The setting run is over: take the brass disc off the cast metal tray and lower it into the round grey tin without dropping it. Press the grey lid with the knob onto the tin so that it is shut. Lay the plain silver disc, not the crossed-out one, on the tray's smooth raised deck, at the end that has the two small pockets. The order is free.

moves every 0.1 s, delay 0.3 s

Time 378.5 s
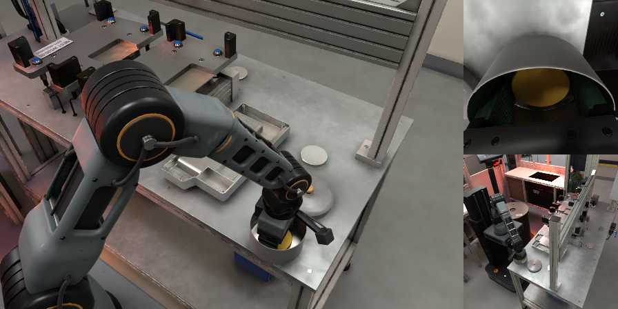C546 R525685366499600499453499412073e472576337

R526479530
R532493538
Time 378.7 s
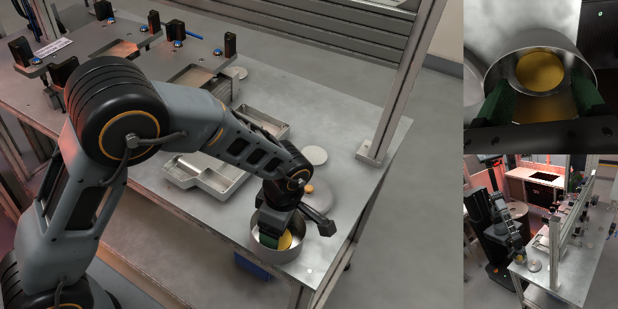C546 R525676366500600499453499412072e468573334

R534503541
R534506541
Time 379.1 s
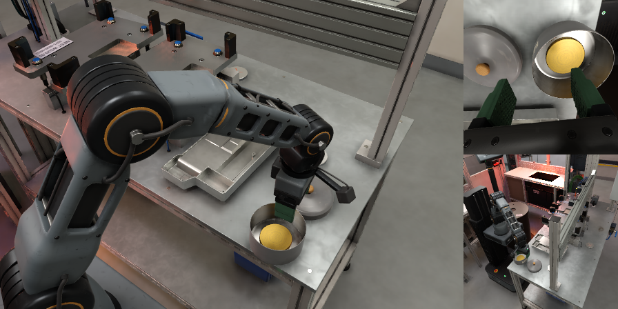C546 R534666377499600499453499412072e471576338

R515503518
hold
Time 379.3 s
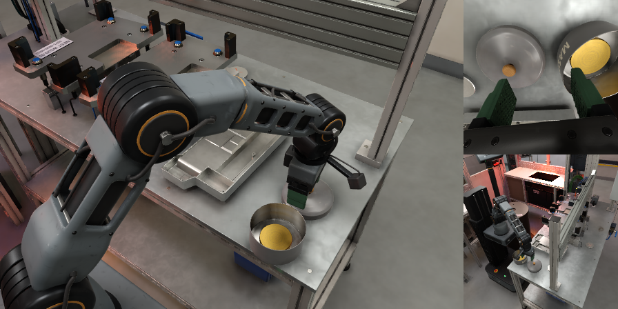C546 R540667386499600499453499412072e477582344

hold
hold
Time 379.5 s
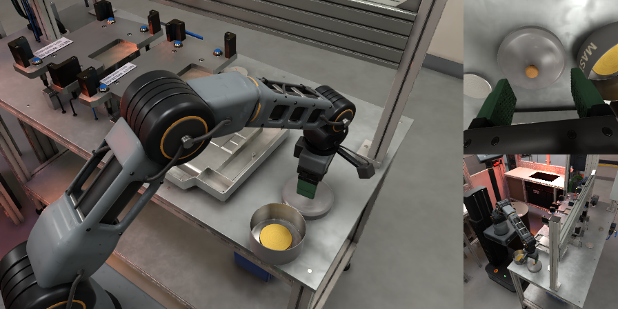C546 R545668392499600499453499412072e481587348

R497509502500500500468
R493518504
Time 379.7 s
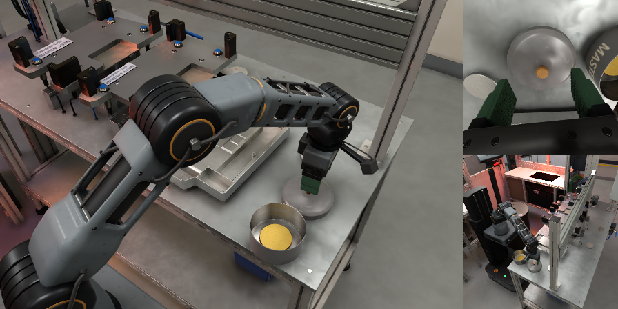C546 R547668394499600499453499412072e482589349

R492523504
R495522502
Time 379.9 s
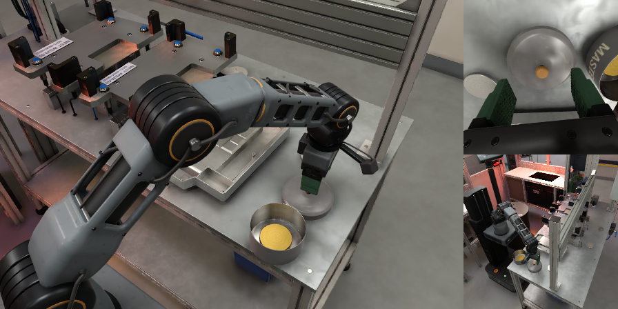C546 R547668394499600499453499412072e482589349

R498519501
R499514500
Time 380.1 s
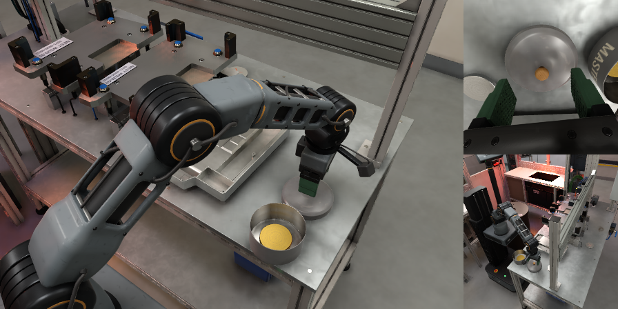C546 R546672395499600499453499412072e482590350

R499506500
hold
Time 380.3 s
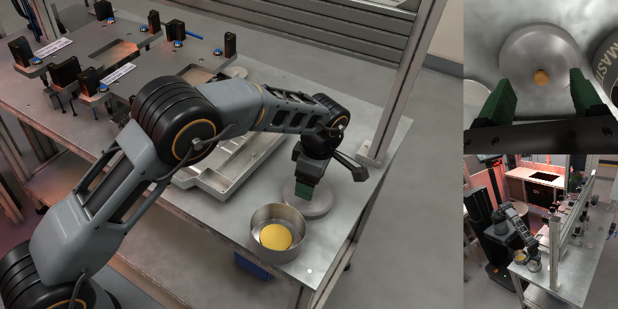C546 R545676395499600499453499412065e483591351

R500500500
hold
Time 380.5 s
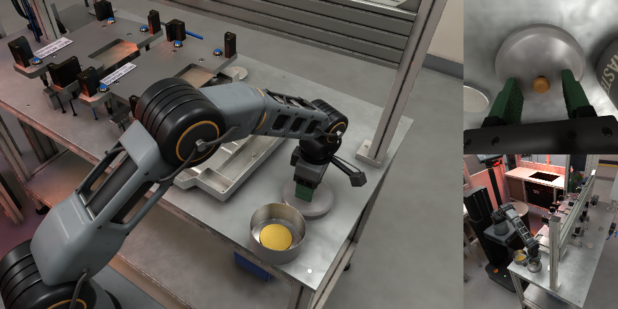C546 R544680395499600499453499412047e484592351

R500500500500500500460
hold
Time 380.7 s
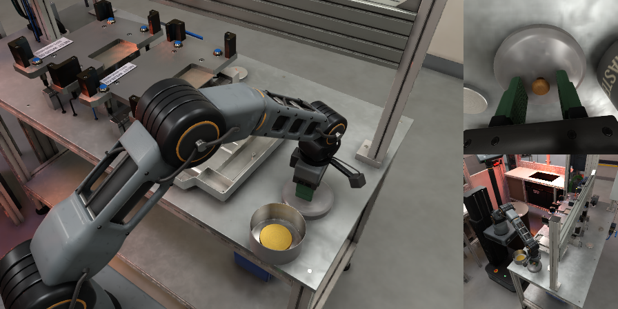C546 R544680395499600499453499412040e484592351

hold
hold
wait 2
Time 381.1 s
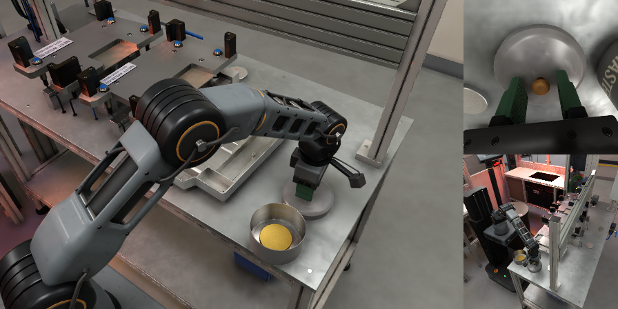C546 R544680395499600499453499412039e484592351

R500498500
R500489500
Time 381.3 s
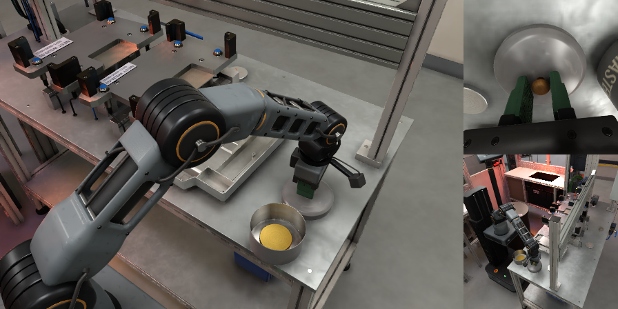C546 R544680395499600499453499412021e484592351

R500477500
R500463499
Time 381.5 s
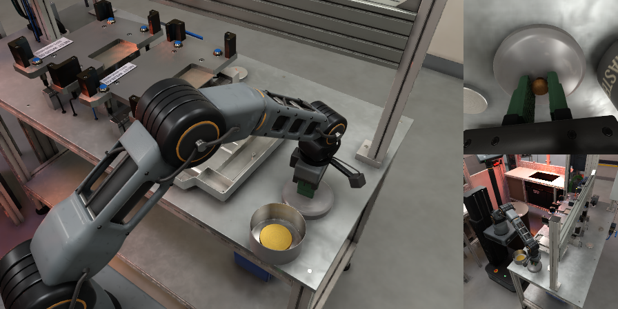C546 R544680395499600499453499412020e484592351

R497457495
R489462484
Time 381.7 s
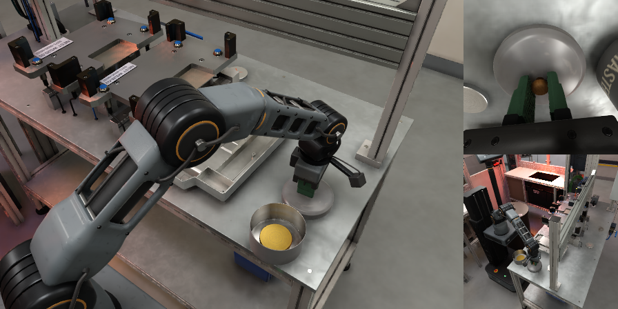C546 R544679395499600499453499412020e483592351

R479474471
R473486462
